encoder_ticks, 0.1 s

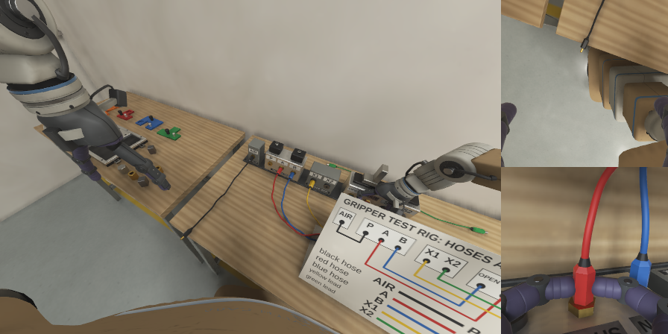R joints 92 43 -125 70 -43 23 56, 474 -354 900, 10 29 -95, 34 89 31, 9, tips 0 -14 127, 0 12 129. L joints 148 44 -104 133 -83 48 -94, 258 273 1207, 0 0 -100, 0 -100 0, 126, tips 0 73 146, 0 -72 147. Torso joints 585. Base. Camera 97 11 1455, 67 11 -73, 15 -99 0
3093,2532,627,2839,1557,2314,2685,9,0,-14,127,0,12,129,3727,2552,870,3558,1103,2590,983,126,0,73,146,0,-72,147,585,0,0,2048

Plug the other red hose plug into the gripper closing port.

3093,2534,628,2844,1557,2312,2686,0,0,-15,127,0,13,129,3727,2553,870,3558,1103,2590,983,107,0,61,146,0,-62,147,585,0,0,2048
